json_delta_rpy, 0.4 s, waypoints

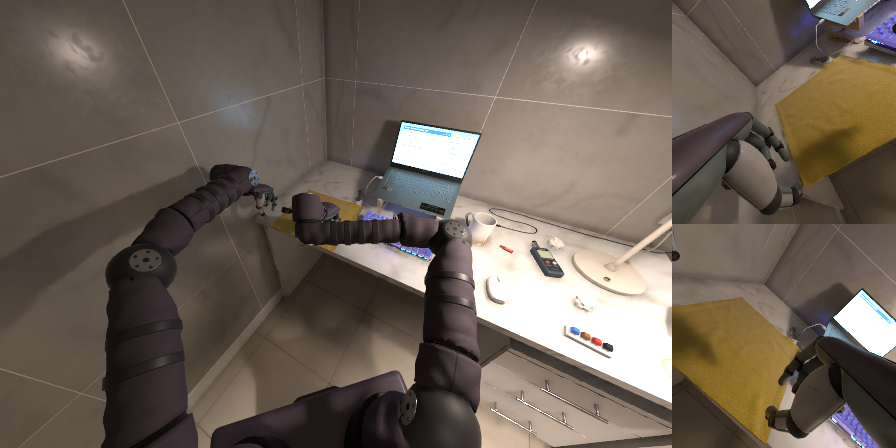R 656 -141 90, 11 -10 -99, 80 -58 15, 17, tips 15 18 140, 15 66 141, 6 35 80, -9 32 70, -22 32 62. L 811 59 91, 3 -3 -100, -76 65 -4, 18, tips 15 -18 140, 15 -66 140, 6 -35 80, -9 -32 70, -23 -32 62. Camera 55 -22 667, 72 -19 -67, -26 -97 0

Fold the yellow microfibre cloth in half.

{"right": {"position": {"x": -49.6, "y": -1.8, "z": -1.4}, "rotation": {"roll": 4.5, "pitch": 4.1, "yaw": -9.0}, "thumb": {"thumb_x": -0.6, "thumb_y": -0.7, "thumb_z": 0.0}, "index": {"index_x": 0.0, "index_y": -0.1, "index_z": 0.0}, "middle": {"middle_x": 0.0, "middle_y": 0.1, "middle_z": -0.6}, "ring": {"ring_x": 0.0, "ring_y": 0.3, "ring_z": -0.6}, "little": {"little_x": 0.0, "little_y": 0.0, "little_z": 0.1}}, "left": {"position": {"x": -0.4, "y": 0.8, "z": -2.3}, "rotation": {"roll": -0.1, "pitch": -0.5, "yaw": -4.3}, "thumb": {"thumb_x": 0.1, "thumb_y": 0.5, "thumb_z": 0.3}, "index": {"index_x": -0.1, "index_y": -0.5, "index_z": -0.4}, "middle": {"middle_x": 0.0, "middle_y": 0.4, "middle_z": 0.0}, "ring": {"ring_x": 0.0, "ring_y": 0.2, "ring_z": -0.4}, "little": {"little_x": 0.0, "little_y": 0.0, "little_z": 0.1}}}
